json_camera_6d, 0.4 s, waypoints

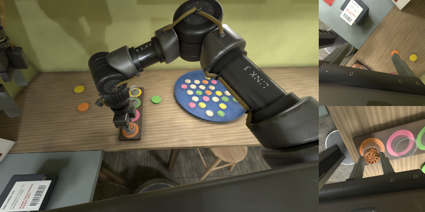R -138 83 537, 0 62 78, -2 -78 62, 39. L -352 -28 299, -26 71 65, -50 -68 54, 110. Base. Head -9 52. Camera 545, 0 -62 -78
{"right": {"position": [-0.138, 0.083, 0.537], "rotation": [-1.000, 0.014, -0.013, -0.019, -0.784, 0.620], "gripper": 0.039}, "left": {"position": [-0.352, -0.028, 0.299], "rotation": [-0.827, 0.189, -0.529, -0.501, -0.676, 0.540], "gripper": 0.110}, "base": [0.000, 0.000, 0.000], "head": [-0.151, 0.900]}

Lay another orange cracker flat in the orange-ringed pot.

{"right": {"position": [-0.138, 0.083, 0.537], "rotation": [-1.000, 0.014, -0.013, -0.019, -0.784, 0.620], "gripper": 0.054}, "left": {"position": [-0.352, -0.028, 0.299], "rotation": [-0.827, 0.189, -0.529, -0.501, -0.676, 0.540], "gripper": 0.110}, "base": [0.000, 0.000, 0.000], "head": [-0.151, 0.900]}
